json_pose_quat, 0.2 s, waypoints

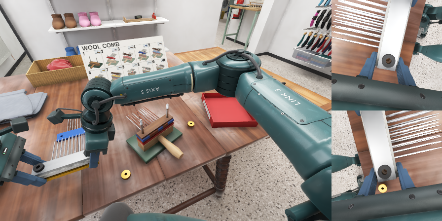R 398 111 107, -4 34 -94, 99 12 0, 40. L 382 238 109, 5 -34 -94, -99 -12 -1, 40. Base. Camera 111 -23 488, 73 -21 -65, -28 -96 0
{"right": {"position": [0.398, 0.111, 0.107], "rotation": [0.131, -0.654, -0.736, -0.114], "gripper": 0.040}, "left": {"position": [0.382, 0.238, 0.109], "rotation": [0.115, 0.735, -0.654, 0.134], "gripper": 0.040}, "base": [0.000, 0.000, 0.000]}

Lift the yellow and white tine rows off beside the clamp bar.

{"right": {"position": [0.398, 0.111, 0.037], "rotation": [0.131, -0.646, -0.743, -0.113], "gripper": 0.000}, "left": {"position": [0.382, 0.238, 0.034], "rotation": [0.116, 0.743, -0.646, 0.132], "gripper": 0.000}}
